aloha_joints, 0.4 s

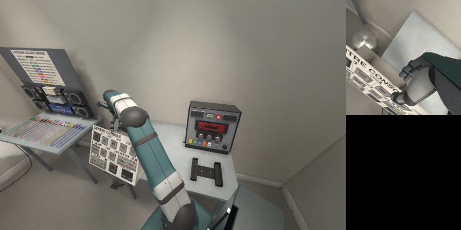R joints 12 40 63 77 61, 654 -85 280, -18 57 -80, 24 -76 -60, 40, tips 15 20 124, 21 74 126, 4 74 125. Torso joints 600. Base. Head -50 36. Camera -3 106 808, 52 -62 -58, -77 -64 0
[0.204, 0.701, 1.098, 1.341, 1.059, 0.41, 0.015, 0.020, 0.124, 0.021, 0.074, 0.126, 0.004, 0.074, 0.125, 0.600, 0.000, 0.000, 0.000, -0.872, 0.622]

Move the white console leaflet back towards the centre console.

[0.175, 0.683, 1.196, 1.262, 1.089, 0.41, 0.015, 0.019, 0.124, 0.021, 0.073, 0.126, 0.004, 0.074, 0.125, 0.600, 0.000, 0.000, 0.000, -0.874, 0.622]
